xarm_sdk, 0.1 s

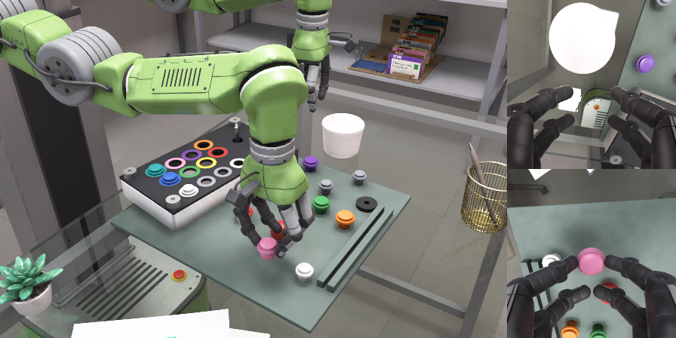R 625 -121 61, 1 3 -100, -100 8 -1, 27, tips 18 -21 146, 18 22 146, -18 9 143, -18 -9 142. L 495 229 118, 0 0 -100, 16 -99 0, 40, tips 19 28 147, 18 -28 147, -18 -28 147, -18 28 147. Base. Camera 912 -600 551, -47 69 -55, 84 55 -2
right.set_servo_cartesian([624.8, -121.5, 61.1, -179.6, 2.0, -94.5])
right.set_gripper_position(182)
right.move_thumb(18.4, -21.3, 146.0)
right.move_index(18.4, 21.8, 146.0)
right.move_middle(-18.4, 9.3, 142.7)
right.move_ring(-18.4, -9.0, 142.2)
left.set_servo_cartesian([495.2, 228.8, 118.3, -179.9, 0.1, 9.1])
left.set_gripper_position(269)
left.move_thumb(18.8, 27.7, 146.9)
left.move_index(18.4, -28.2, 146.6)
left.move_middle(-18.4, -27.9, 146.5)
left.move_ring(-18.4, 27.8, 146.7)
base.move(0.0, 0.0, 0.0)

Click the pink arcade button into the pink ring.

right.set_servo_cartesian([597.2, -107.9, 81.5, -179.8, 2.0, -94.5])
right.set_gripper_position(84)
right.move_thumb(18.4, -12.1, 143.0)
right.move_index(18.4, 9.0, 142.1)
right.move_middle(-18.4, 9.5, 142.1)
right.move_ring(-18.4, -8.7, 141.9)
left.set_servo_cartesian([495.0, 229.0, 118.4, -179.9, 0.0, 9.1])
left.set_gripper_position(268)
left.move_index(18.4, -28.1, 146.6)
left.move_middle(-18.4, -26.9, 146.6)
left.move_ring(-18.4, 27.7, 146.8)
